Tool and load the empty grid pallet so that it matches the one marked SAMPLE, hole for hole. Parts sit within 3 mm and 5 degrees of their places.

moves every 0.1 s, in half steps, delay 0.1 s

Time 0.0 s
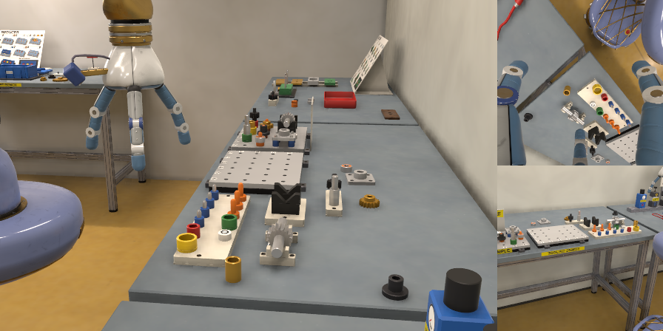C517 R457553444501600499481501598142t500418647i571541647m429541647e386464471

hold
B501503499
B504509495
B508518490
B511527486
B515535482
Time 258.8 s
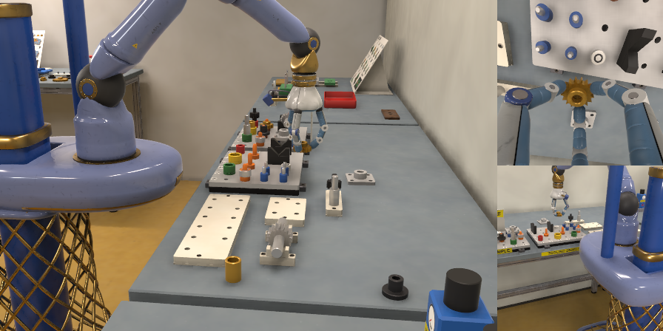C517 R532590582501600498544501590037t500470647i522512646m478511646e469486550

R453496550500494500500
R456494549500492500500
R460496547500492503500t500519492m511488494
R461500543500494503500
R461500543500494500500
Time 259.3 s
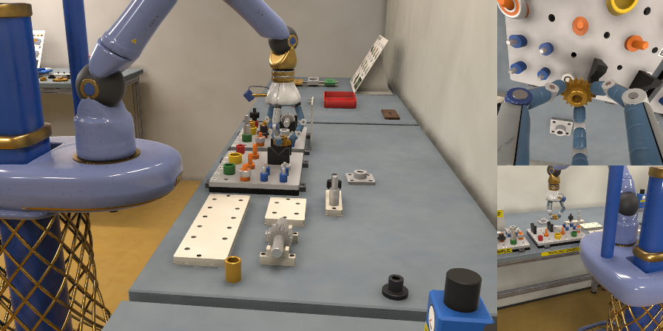C517 R520589595500600499538501592037t500470647i522512646m478511646e465481555

R462498541500494500500
R463498540502494501500
R467500538502494501500
R469500536500496500500i488485492m510487494
R470500535
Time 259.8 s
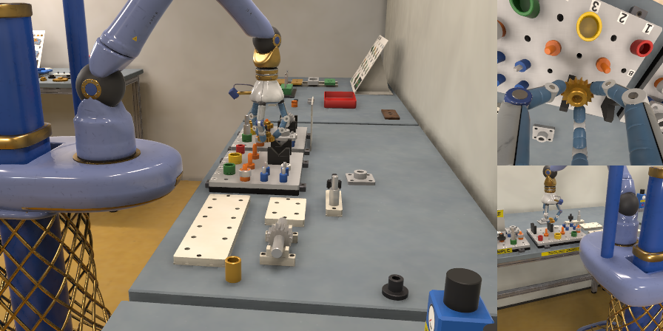C517 R510589606500600499533501594037t500470646i522512646m478511646e462479560

R475500531
R479500527
R483502522
R489508514
R494512508m509488495
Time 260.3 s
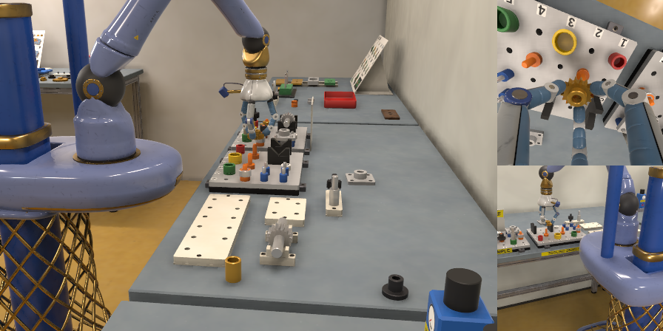C517 R503590614500600499532501595037t500469647i522511646m478511646e461478564

hold
hold
hold
R501500498500498500500
R501502498499498502500t500520492i489485493
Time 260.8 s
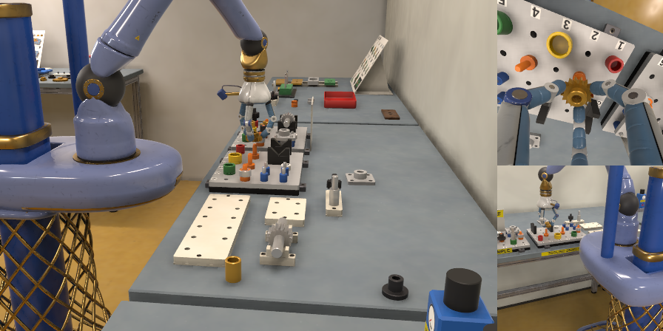C517 R503592615500600499532501595037t500469647i522511646m478511646e462479565

R502504501497498500500
R503506502497498500500
R502506504497498500500
R502506504497498500500
R500504503
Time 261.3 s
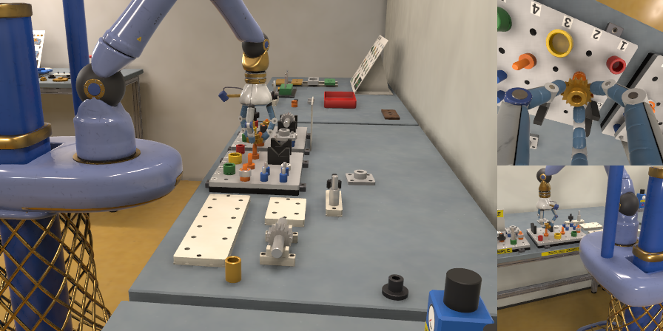C517 R503593616500600497530503595037t500469647i522511646m478511646e463480566

R499502502499498502500
hold
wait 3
R500500500
R498502499
R498504499
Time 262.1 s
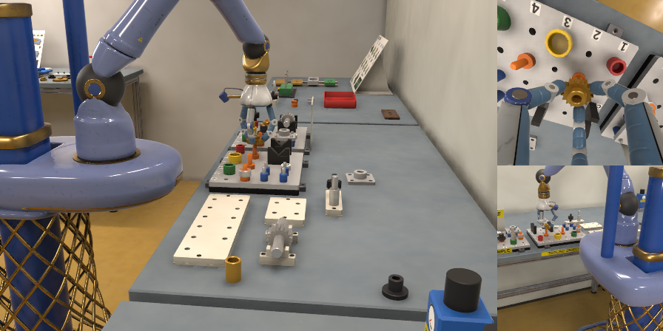C517 R503594616499600496529504596037t500469647i522511646m478511646e465481567

R500504500
R500506500
R498506499
R498506499
R498506499
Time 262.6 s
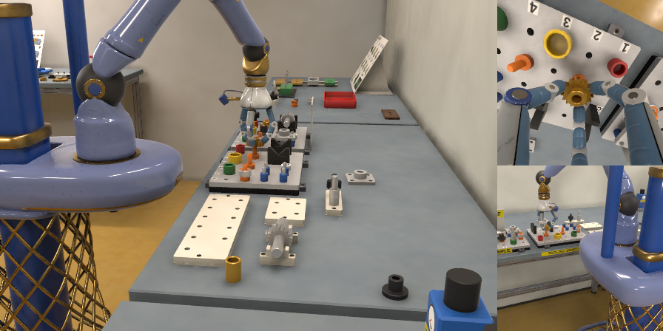C517 R503596616499600496529504596037t500469647i522511646m478511646e465482567

R500508500
R500508500
R500508500
R498508499
R500508500
